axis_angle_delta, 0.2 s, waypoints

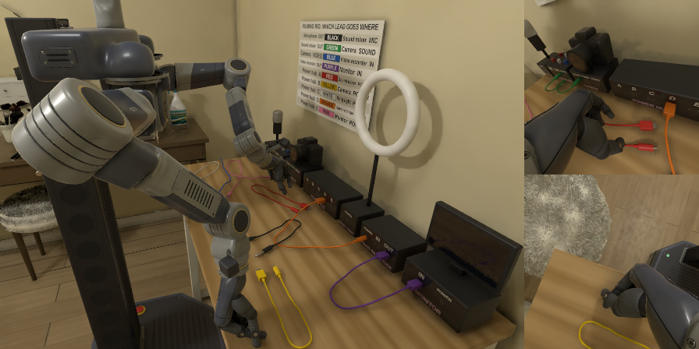R 252 -495 26, 61 -35 -71, -77 -3 -64, 0, tips 30 55 118, 19 39 120, 6 45 63, -10 43 56, -22 42 51. L 496 -1 65, 29 -25 -92, -63 -78 1, 24, tips 15 -20 124, 16 -73 125, 6 -44 74, -10 -40 66, -21 -39 59. Base. Camera 131 -900 567, 27 87 -43, 96 -29 0

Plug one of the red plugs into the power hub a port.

right position: 0.0 0.0 0.0; rotation: -0.98 0.17 0.04 0.1; thumb: -0.8 2.2 -1.3; index: 0.6 -2.4 -1.8; middle: 0.0 0.0 0.0; ring: -0.1 0.0 -0.1; little: 0.1 0.0 0.1
left position: 1.4 -1.3 -0.1; rotation: -0.15 -0.12 -0.98 9.2; gripper: 1.9; thumb: 0.0 -0.3 0.0; index: 0.0 0.1 0.0; middle: -0.1 0.0 0.0; ring: 0.1 0.0 0.0; little: 0.0 0.1 0.0
